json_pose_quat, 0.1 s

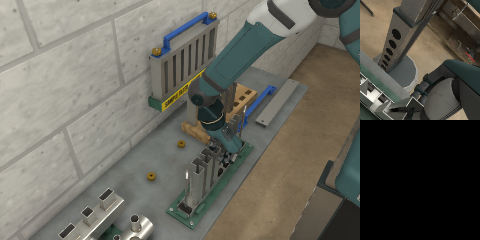R 118 -399 159, -5 -26 -96, -6 97 -26, 13, tips 15 22 125, 21 50 122, 5 50 121. Base. Camera 675 -144 844, -60 -43 -67, -59 81 0
{"arm": {"position": [0.118, -0.399, 0.159], "rotation": [0.028, 0.026, -0.991, 0.130], "gripper": 0.013, "thumb": [0.015, 0.022, 0.125], "index": [0.021, 0.050, 0.122], "middle": [0.005, 0.050, 0.121]}, "base": [0.000, 0.000, 0.000]}

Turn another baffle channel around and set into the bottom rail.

{"arm": {"position": [0.118, -0.399, 0.178], "rotation": [0.027, 0.025, -0.991, 0.129], "gripper": 0.012}}
